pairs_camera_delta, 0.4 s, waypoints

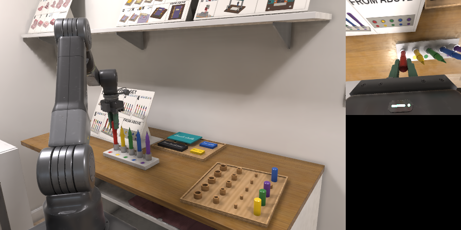R -271 50 1308, 4 96 27, 78 14 -61, 20. Base. Camera 529, -4 -96 -27

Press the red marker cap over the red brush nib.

position x=+0 y=+3 z=+1 grip=-19 | base forward=+0 left=+0 turn_left=+0.0
